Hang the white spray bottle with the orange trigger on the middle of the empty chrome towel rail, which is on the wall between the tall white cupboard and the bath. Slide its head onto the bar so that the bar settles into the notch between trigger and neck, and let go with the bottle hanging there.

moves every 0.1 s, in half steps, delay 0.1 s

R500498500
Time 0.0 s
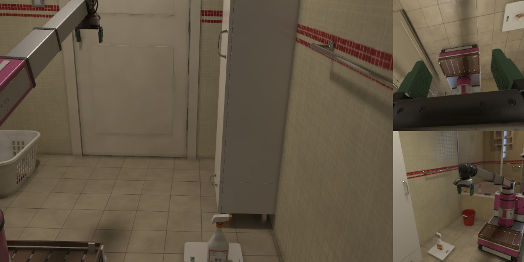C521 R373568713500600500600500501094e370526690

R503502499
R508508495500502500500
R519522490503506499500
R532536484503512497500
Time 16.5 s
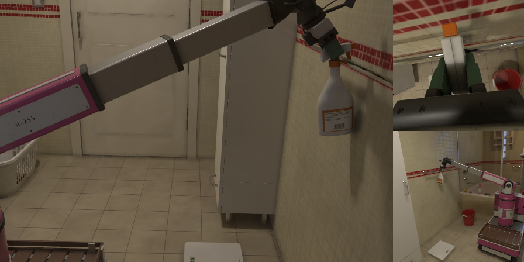C521 R600546522564577500500500400024e546517515

hold
hold
hold
R493498502
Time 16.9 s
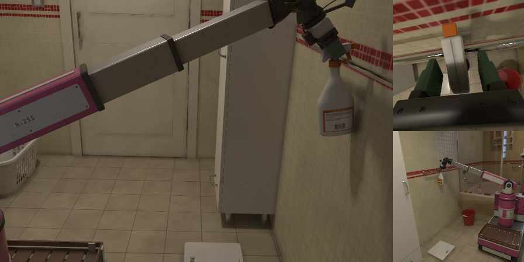C521 R600546522564577500500500400056e546517515

R484496503499500502509
R471490502
R457480501499500502510
R440470501
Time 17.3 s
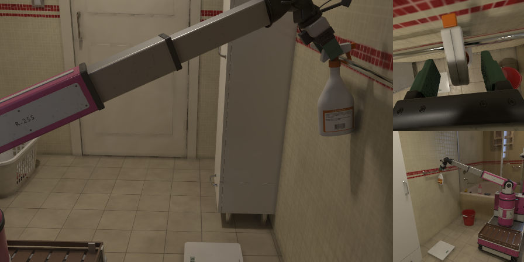C521 R594544522563578500500500400075e542515515

R425462500500500500511
R419462500
R418462502500500500506
R431466502
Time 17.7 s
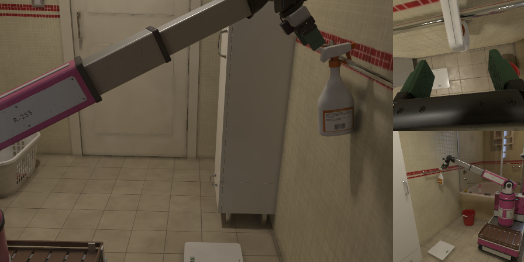C521 R579537522563578500500500400092e526509515

R444472501
R461480501
R476486502
R489492502
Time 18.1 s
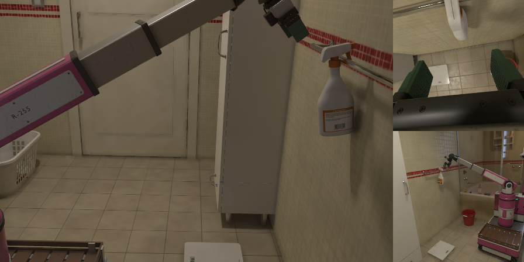C521 R570533522563578500500500400092e519506515

hold
hold
R497496501
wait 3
R495496502
hold
hold
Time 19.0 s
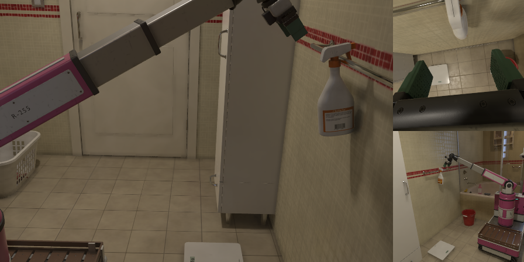C521 R570533522563578500500500400092e518506515

hold
hold
R497496501
hold
